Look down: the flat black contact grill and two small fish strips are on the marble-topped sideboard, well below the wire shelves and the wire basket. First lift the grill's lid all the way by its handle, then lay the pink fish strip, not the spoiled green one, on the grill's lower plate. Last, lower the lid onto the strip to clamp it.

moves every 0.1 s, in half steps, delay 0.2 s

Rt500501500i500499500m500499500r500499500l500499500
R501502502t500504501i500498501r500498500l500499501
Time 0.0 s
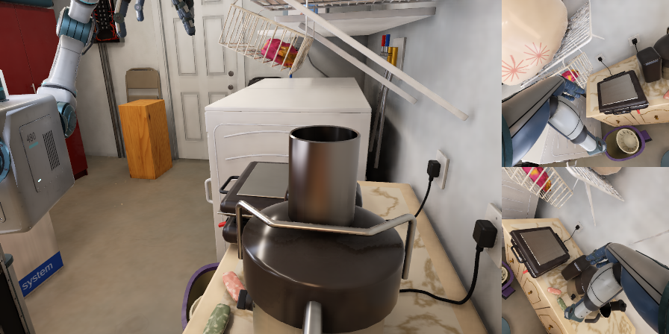C520 R461491400500600500599500517093t515490622i521603619m504605623r487605619l472601598e411491327 L450480466500600500402500483093t515510622i521397619m504395623r487394619l472398598e372482510

R503508505501500497500t500511502i500495502m500497501r500497500l500497501
R504516511501500495500t500505501i500499500m500498500r500497500l500498501
R506524515504500491500t501516501i500493502m500495501r500496500l500497502
R512534521504500486500t500499499i500498501m500497500l500500501
R516544528504502484500t500495498i500499500m500501499r500497500l500499501
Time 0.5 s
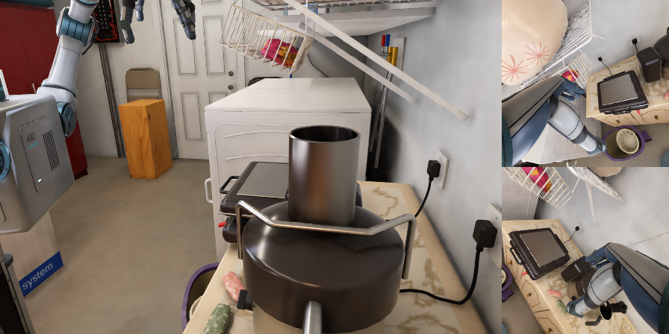C520 R462494402503600501598497517088t515498624i521600620m504602623r488601620l472599600e412491326 L450480466500600500401500483093t515510622i521397619m504395623r487394619l472398598e372482511

R516554535507502480500t500502499i500495501m500498499r500497500l500497501
R512564541507500475500t500501499i500497501m500496500r500496500l500497502
R510572545507500473500t500502500i500497501m500495500r500496500
R510578550509502472500i500502500m500499500r500497500
R510578552509502472500t500510500i500496501m500497500r500497500l501497501
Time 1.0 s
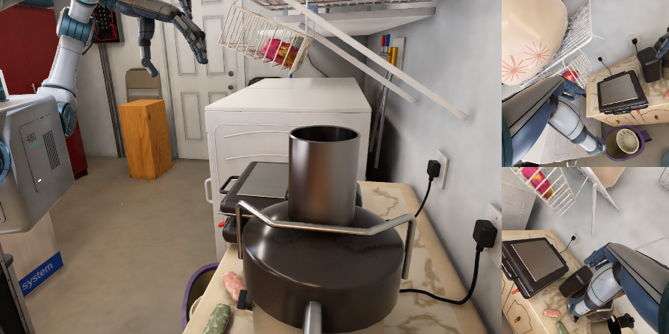C520 R466508411522597506596477516079t515502622i521594622m504598623r488596620l472595602e416497323 L450480466500600500401500483093t515510622i521397619m504395623r487394619l472398598e372482511

R506576554509500472500t500503500m500495500r500496500l501496502e533512520
R502576555509500472500t500502500i500495501r500496500l500497501
R497578555509502472500t500500499i500497501m500495500r500496500
R496580553509502472500i500497500m500495500r500497500l500497501
R494584554509500472500t500502500i500497500m500495500r500496500l500496501
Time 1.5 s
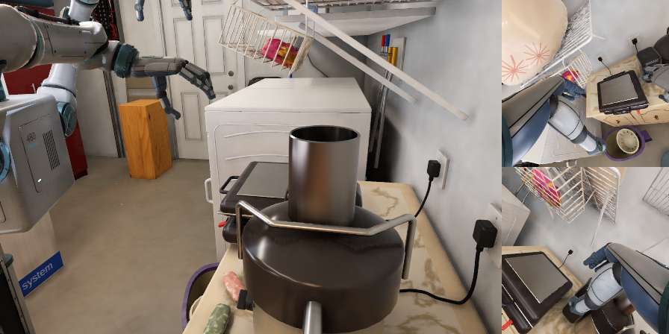C520 R469529426547587513586451512070t515506622i521589623m504592623r488590620l472591603e423500328 L450480466500600500402500483093t515510622i521397619m504395623r487394619l472398598e372482511

R493584552509500472500t500503500i500497500m500495500r500496500l500497501e535484596
R495584551509502472500i500496500m500495500r500496500e533486617
R494584550508502470500t500503500i500496500m500496500r500497500l500496501e523486639
R489584548508500470500t500503500i500496500m500496500r500497500l500498501e510492656
R488582546509500472500t500503500i500497500m500496500r500496500l500495501e496508664
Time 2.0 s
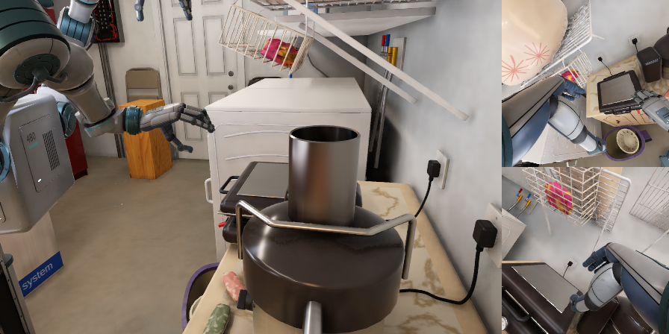C520 R468552441569570519570429506059t515510622i521584623m504584623r488584620l472587605e432496351 L450480466500600500402500483093t515510622i521397619m504395623r487394619l472398598e372482510

R492582546509502472500t500503500l500499500e485528669
R496560533506502478500t500503500l500499500e492538613
R497528515t500505500i500496500m500498500l500499501e515538533
Rt500511499i500493500m500497500e533536481
Rt500501500i500499500m500499500e537532465
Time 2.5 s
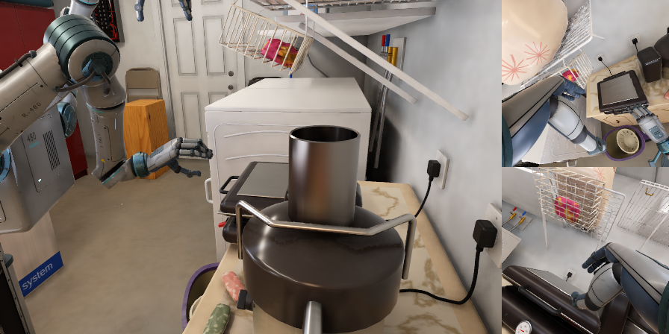C520 R467571452584550522551414500051t515514622i521580623m504580623r488580620l472583606e432500392 L450480466500600500402500483093t515510622i521397619m504395623r487394619l472398598e372482510

Rt499497500i500503500m500502500e534536467
Re532538468
Re530540469
Rt500499500e527542471
Re526546469
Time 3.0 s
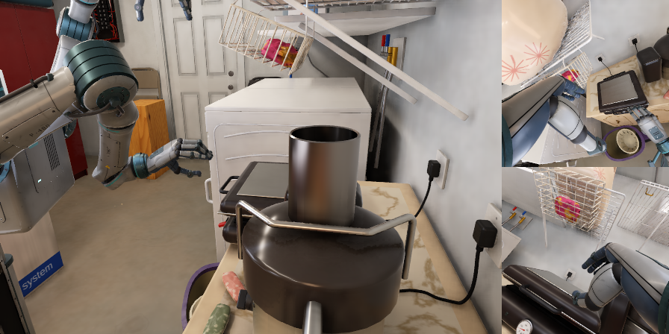C520 R467571452584550522552414500049t515516622i521579623m504580623r488580620l472582606e441510384 L450480466500600500401500483093t515510622i521397619m504395623r487394619l472398598e372482510

Re525548467
Re521552469
Re520556467
R500500500e518562467
Re513570467
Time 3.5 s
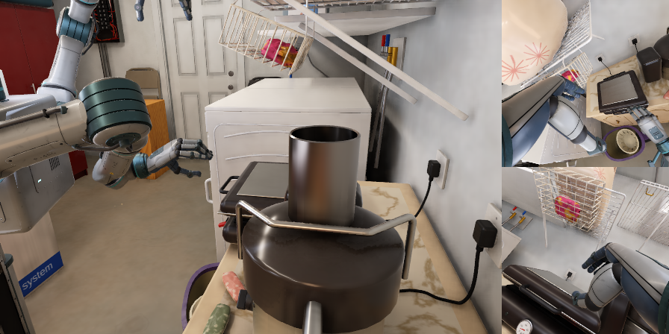C520 R467571452584550522552414500050t515515622i521579623m504580623r488580620l472582606e448523376 L450480466500600500401500483093t515510622i521397619m504395623r487394619l472398598e372482510

Re509574467
Re505580465 Le501500497
Re499586466
Re492588470
Re486588471
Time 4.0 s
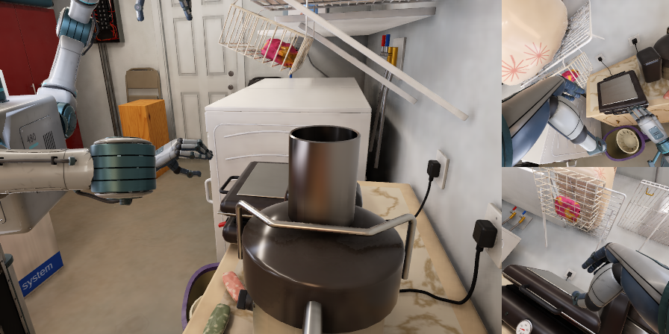C520 R467570452583551522552414500050t515515622i521579623m504580623r488580620l472582606e451542367 L450480466500600500401500483093t515510622i521397619m504395623r487394619l472398598e372483510

Re480584477
Re474584478
R499514505501498495500t500502500i500498500m500499500r500498500l500498500e471576489
R499544522504500484500t501508499i500495500m500497500e477558511
R500566532508500477500t500502500i500499500m500499500r500496500l500496501
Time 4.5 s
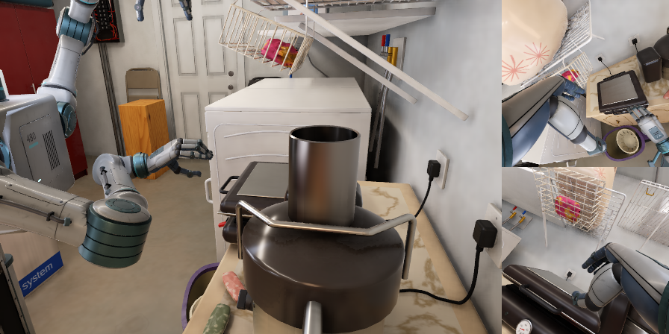C520 R467571452584550522551414500049t515515622i521579623m504580623r488580620l472582606e446566360 L450480466500600500401500483093t515510622i521397619m504395623r487394619l472398598e372482510

R501572534508500477500t501512498i500493500m500496499
R503566526507500480500t500498500i500499500m500499500
R506552518505500485500t501510498i500492499m500495499
R507536512503500489500t499496501i500502500m500499500
R506524506502500492500
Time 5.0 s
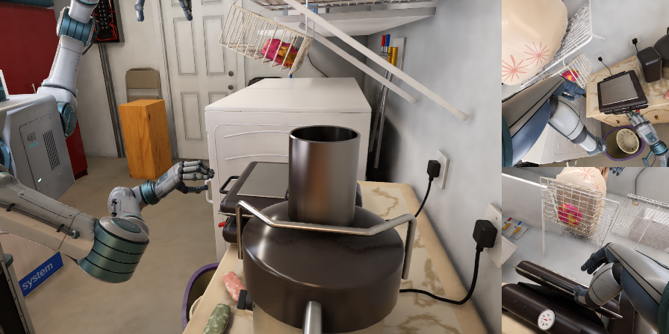C520 R467587459592532524534406495037t516523621i521574623m504576623r488576620l472577607e441578366 L450480466500600500402500483093t515510622i521397619m504395623r487394619l472398598e372482510

R504514502
Ri500501500
hold
hold
R505500501t500502500i500499500r500499500l500499500
R512502505t501507499i500496500m500499500r500497500l500497500
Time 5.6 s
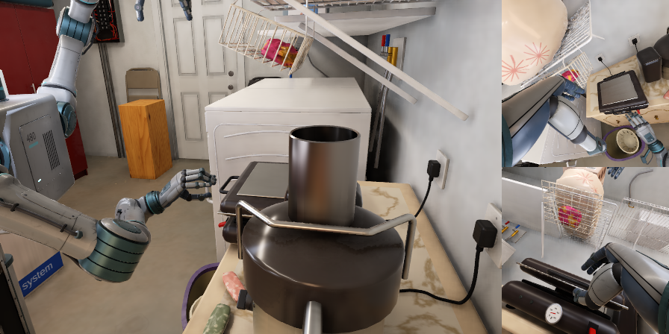C520 R469591460593527524530405493040t515520622i521575623m504575622r488576620l472577607e440580369 L450480466500600500401500483093t515510622i521397619m504395623r487394619l472398598e372482511

R517504506t500503500i500499500m499500500
R522504506t501509498i500495499m500497499r500496500l500497500
R526504508t499500500i500498500m500496500
R527504510t499501501i500497501r500496500l500496500
R526504508m500497501
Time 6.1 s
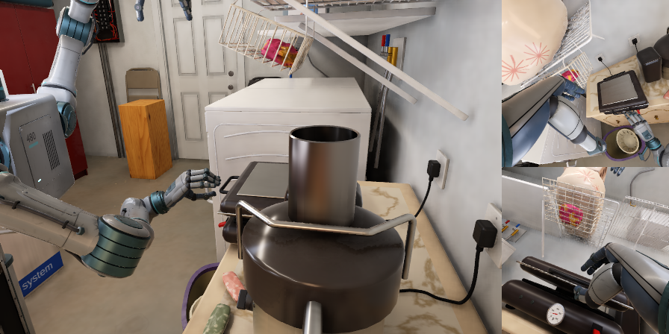C520 R472592461593528524530405493032t516526621i521572623m504574622r488572620l472574607e441579370 L450480466500600500401500483093t515510622i521397619m504395623r487394619l472398598e372482511

R525504507t500501501i500497500m500496501r500497500
R518504503t500502499i500496499m500499500
R511502503t500501500i500499500m500498500
R505500501
hold
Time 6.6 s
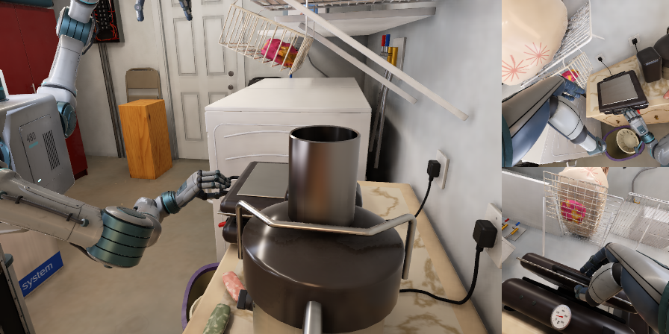C520 R479593463593527524530405493025t515528622i521567623m504569623r488568620l472570607e442576373 L450480466500600500401500483093t515510622i521397619m504395623r487394619l472398598e372482511

hold
Rt500505500i500491499m500495500r499495500l500493500
hold
Rt500505500m500495500r500495500l501494500
Rt500505500i500495499m500495500r500495500l501497500
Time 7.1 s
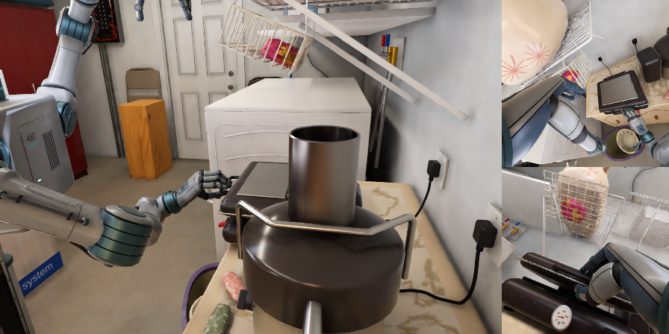C520 R479593464593528524530405493022t515529622i521565623m504566623r488565620l472568607e442576373 L450480466500600500401500483093t515510622i521397619m504395623r487394619l472398598e372482511

Rt500504500i500495499m500495500r500495500l501502500
Rt500504500i500501500m500495500r500495500l500502500
Rt500505500i500501500m500495500r500495500
Rt500505500m500495500r500495500l500501500
Rt500505500i500501500m500495500l500501500
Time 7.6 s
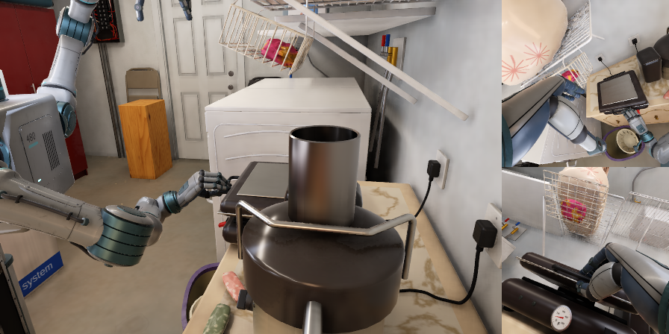C520 R480593463593528524530405493007t515536622i521558622m504558623r487557620l473565608e442575373 L450480466500600500401500483093t515510622i521397619m504395623r487394619l472398598e372482511

Rt500502500i500504501m500499500r501500500
Rt501508496i500499500m500498498r500501500l500501500
Rt502515493i499494499m500496498
Rt502518491i499491498m500495497
hold
